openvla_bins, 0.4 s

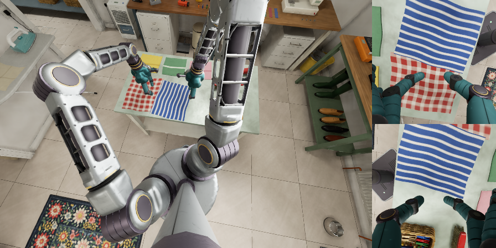R 34 -256 1060, -14 35 92, -3 -93 35, 60, tips 0 -46 232, 37 165 206, 0 42 235, -37 165 206. L -280 -288 1075, 15 37 92, 3 92 -38, 59, tips 0 45 232, 37 -164 206, 0 -42 234, -37 -164 206. Camera 1040, 0 -36 -93

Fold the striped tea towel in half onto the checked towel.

124 145 129 127 141 169 75 128 128 128 128 128 128 128 128 128 128 128 128 142 124 136 129 148 167 75 128 128 128 128 128 128 128 128 128 128 128 128
